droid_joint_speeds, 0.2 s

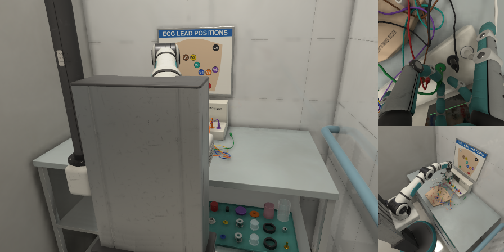R joints -18 67 46 -4 68 20, 755 210 94, 0 -6 -100, 100 0 0, 16, tips 0 -13 131, 105 -34 136, 13 18 142, -8 10 131, -111 -36 129. Torso joints 753. Base. Camera -580 -215 570, 91 23 -35, 23 -97 -3

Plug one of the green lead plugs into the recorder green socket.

[-0.01, -0.02, 0.09, 0.00, -0.07, 0.01, 0.99, 0.000, 0.000, 0.000, 0.000, 0.000, 0.000, 0.000, 0.000, 0.000, 0.000, 0.000, 0.000, 0.000, 0.000, 0.000, 0.000, 0.000, 0.000, 0.00]
